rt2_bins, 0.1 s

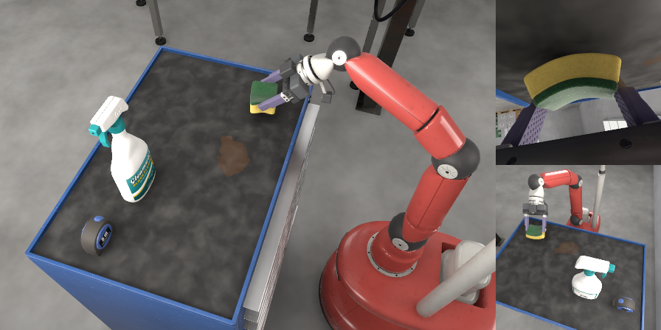R 545 -62 1008, 74 17 -64, -22 98 0, 73. Camera 362 660 1787, 17 -53 -83, -95 -31 0

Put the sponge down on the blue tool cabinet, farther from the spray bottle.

0 128 124 123 128 128 128 88
